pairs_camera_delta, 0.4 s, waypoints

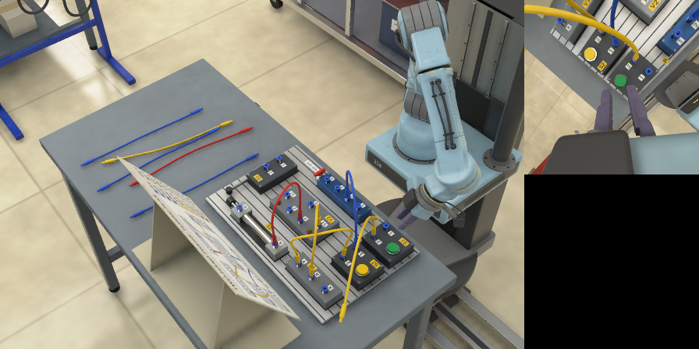R 324 111 1545, -46 61 65, 3 -72 69, 20. Base. Camera 1398, -5 -67 -74

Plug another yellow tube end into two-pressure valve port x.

position x=-3 y=+42 z=-73 rotation rx=-3.7 ry=+25.6 rz=+11.0 grip=+7 | base forward=+0 left=+0 turn_left=+0.0
